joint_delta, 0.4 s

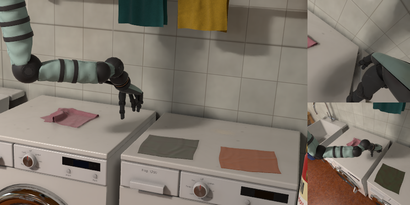R joints 53 5 90 -40 -53 -2, 389 -293 74, 4 -8 -100, 98 -20 5, 86, tips 15 -2 125, 25 99 126, 5 98 125, -11 40 66, -27 37 60. Torso joints 546. Base. Camera -1259 -893 621, 92 28 -28, 30 -95 5

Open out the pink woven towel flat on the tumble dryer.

R401397623625503505498t500501500i500497500m500496500r500500500l500501500 B500500500
